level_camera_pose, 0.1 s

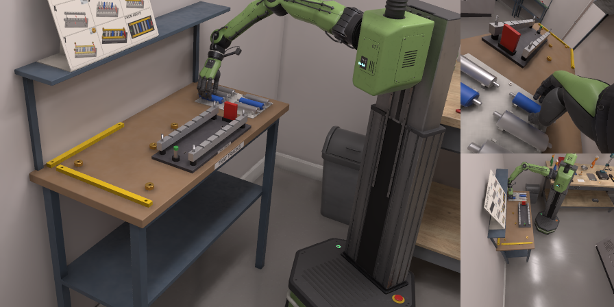R -28 932 2151, 4 100 1, -48 3 -88, 33, tips 15 23 124, 21 70 125, 4 71 125, -13 71 122. Base. Camera 964, 2 49 87, 100 -5 0
R493733788504600501452503412033t500500500i500500500m500500500r500500500 B500500500

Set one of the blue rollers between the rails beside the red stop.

R493736788505600506452508413033
